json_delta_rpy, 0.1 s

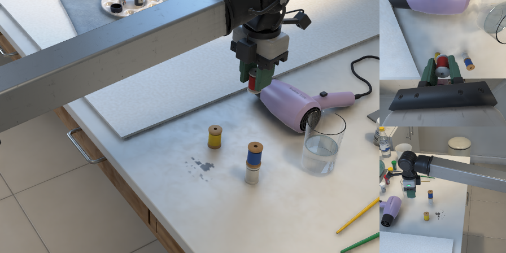R 2 1228 154, 0 0 -100, 99 17 0, 26. Camera 687 587 793, -63 45 -64, 56 82 2

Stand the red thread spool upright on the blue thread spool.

{"arm": {"position": {"x": 18.9, "y": -13.9, "z": 0.4}, "grip": 0.00}}
